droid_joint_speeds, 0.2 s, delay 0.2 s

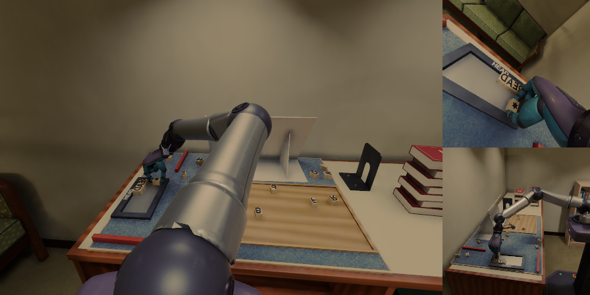R joints 13 82 64 62 -36 48 -65, 633 263 46, 4 0 -100, 0 100 0, 15, tips 16 25 124, 15 65 125, 7 45 62, -10 43 56, -22 42 50. Torso joints 722. Base. Camera -75 -59 544, 89 8 -44, 9 -100 -1

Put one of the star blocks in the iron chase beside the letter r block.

[0.00, 0.00, 0.00, -0.01, 0.00, 0.01, 0.00, 1.00, 0.000, 0.000, 0.000, 0.000, 0.000, 0.000, 0.000, 0.000, 0.000, 0.000, 0.000, 0.000, 0.000, 0.000, 0.000, 0.000, 0.000, 0.000, 0.00]
